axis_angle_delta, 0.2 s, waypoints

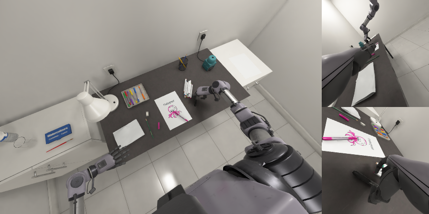R 402 -503 789, 0 0 -100, 70 71 0, 22, tips 15 21 108, 23 72 109, 5 44 74, -11 40 66, -27 38 60. L 284 243 845, 2 -29 -96, -9 95 -29, 29, tips 56 -104 75, 30 -143 97, 5 -154 102, -20 -145 97, -44 -122 85. Base. Camera 208 -28 1615, 31 -18 -93, -50 -87 0

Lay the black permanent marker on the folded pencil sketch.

right position: 0.7 -0.3 -1.6; rotation: -0.90 0.02 0.43 0.1; gripper: 1.7; thumb: 0.1 0.5 -0.1; index: 0.0 -0.4 -0.1; middle: 0.0 0.0 -0.3; ring: 0.0 0.0 -0.2; little: 0.0 0.0 -0.2
left position: 0.0 0.0 0.0; gripper: 2.9; thumb: 0.0 0.0 0.0; index: 0.0 0.1 0.1; ring: 0.0 0.0 0.1; little: 0.0 0.1 0.1
base: 0.0 0.0 0.0
